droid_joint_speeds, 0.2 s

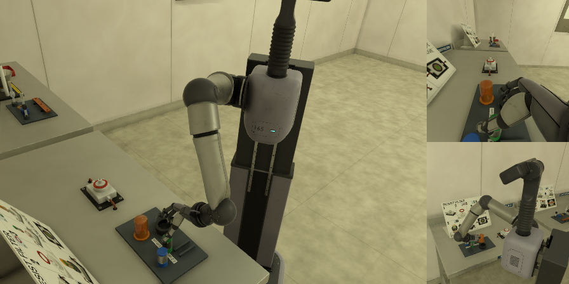R joints 113 2 22 90 110 84 43, 469 -215 84, 40 -58 -71, -82 -57 0, 48, tips 12 -2 105, 12 81 106, 5 37 62, -8 33 55. Torso joints 833. Base. Camera 1086 56 776, -83 -20 -52, -27 96 7

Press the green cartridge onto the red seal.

[0.21, -0.07, -0.03, 0.56, -0.42, -0.28, 0.09, 0.41, 0.000, 0.000, 0.000, 0.000, 0.000, 0.000, 0.000, 0.000, 0.000, 0.000, 0.000, 0.000, 0.000, 0.000, 0.000, 0.00]
